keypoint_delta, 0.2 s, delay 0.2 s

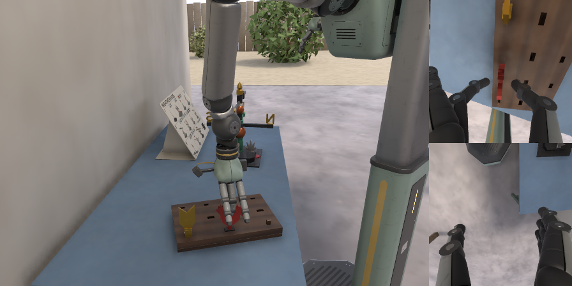R 486 156 1609, 0 100 0, -99 0 15, 126, tips 0 -75 145, 23 74 147, 0 74 147, -23 74 147. L 28 494 783, 2 100 -6, -20 6 98, 38, tips 0 29 145, 23 -103 129, 0 -27 147, -23 -102 130. Base. Camera 609, -1 36 93, 100 2 0

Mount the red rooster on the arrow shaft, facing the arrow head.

R500500500i500500500m500500500r500500500 L501518500503500488499501511t500494498i500502502m500509498r500501501 B500500500
